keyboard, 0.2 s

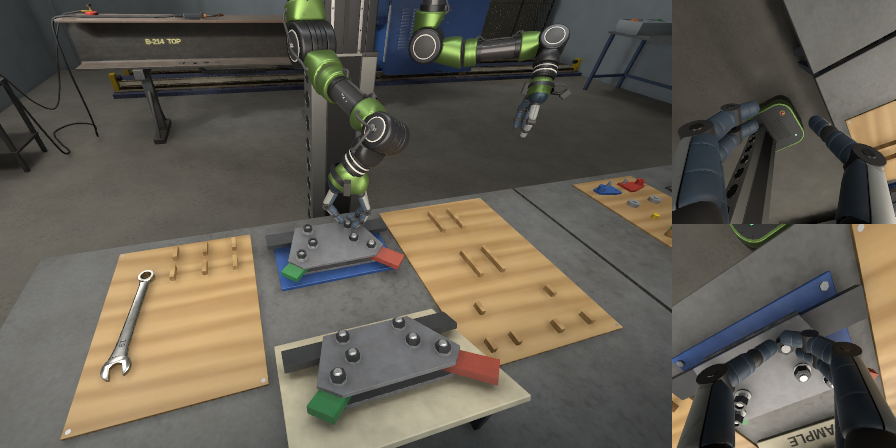R 45 483 608, 3 100 1, 99 -3 -11, 11, tips 0 -16 141, 12 5 139, -12 20 146. L 592 373 947, 0 100 0, -30 0 -95, 55, tips 0 37 146, 12 -35 146, -12 -36 146. Base. Camera 537, 2 63 77, 100 -4 0

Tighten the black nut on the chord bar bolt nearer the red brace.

R> x1
